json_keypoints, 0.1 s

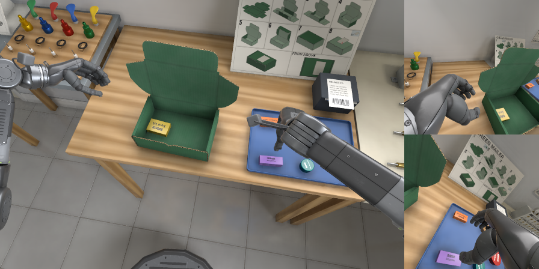R 544 -351 907, 0 0 -100, 96 -27 0, 71, tips 15 4 124, 21 90 126, 4 90 126, -13 90 122, -27 90 109. L 651 167 968, -14 -71 -69, -98 20 0, 30, tips 15 -24 124, 21 -69 125, 4 -69 125, -12 -70 122, -27 -71 109. Base. Camera 213 -151 1528, 46 3 -89, 4 -100 -1
{"right": {"points": [544.0, -351.4, 1027.3, 500.0, -338.6, 907.3, 587.8, -363.7, 907.2], "thumb": [14.7, 3.5, 124.2], "index": [21.1, 89.6, 125.5], "middle": [4.0, 89.9, 125.7], "ring": [-12.5, 90.2, 121.5], "little": [-27.2, 90.4, 108.8]}, "left": {"points": [667.8, 251.5, 1051.3, 626.3, 171.7, 968.0, 675.0, 161.9, 967.9], "thumb": [15.0, -24.4, 124.0], "index": [21.1, -69.4, 125.4], "middle": [4.5, -68.7, 125.0], "ring": [-12.5, -69.5, 121.5], "little": [-27.4, -71.4, 109.0]}, "base": [0.0, 0.0, 0.000]}

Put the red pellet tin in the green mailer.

{"right": {"points": [538.9, -398.5, 1022.8, 494.9, -384.9, 903.0, 582.4, -411.5, 902.7], "thumb": [14.9, 3.3, 124.2], "index": [21.1, 90.3, 125.5], "middle": [4.0, 90.6, 124.8], "ring": [-12.5, 90.3, 121.5], "little": [-27.6, 91.9, 108.2]}, "left": {"points": [667.6, 251.1, 1051.1, 626.2, 171.3, 967.9, 674.9, 161.5, 967.9], "index": [21.1, -69.9, 124.8], "middle": [4.5, -68.5, 125.1], "ring": [-12.5, -69.7, 121.6], "little": [-27.5, -71.5, 109.0]}, "base": [0.1, 0.0, 0.000]}
